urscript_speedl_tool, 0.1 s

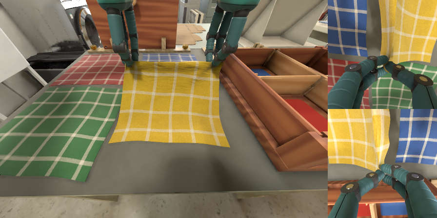R 123 113 262, 0 100 0, -2 0 100, 0, tips 0 -5 145, 12 5 146, -12 7 147. L -81 112 263, 0 100 0, 2 0 -100, 0, tips 0 13 143, 12 2 144, -12 3 144. Base. Head 0 48. Camera 218, 0 74 67, 100 0 0

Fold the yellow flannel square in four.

speedl(in_tool([-0.002, 0.009, -0.104, 0.00, 0.00, 0.00]), a=5) # right
rq_move(255) # right
set_thumb([0.000, 0.000, 0.000]) # right
set_index([0.000, 0.000, 0.000]) # right
set_middle([0.000, 0.000, 0.000]) # right
speedl(in_tool([0.002, -0.016, -0.100, 0.00, 0.00, 0.00]), a=5) # left
rq_move(255) # left
set_thumb([0.000, 0.000, 0.000]) # left
set_index([0.000, 0.000, 0.000]) # left
set_middle([0.000, 0.000, 0.000]) # left
set_base([0.000, 0.000, 0.00])
set_head([0.00, 0.00])
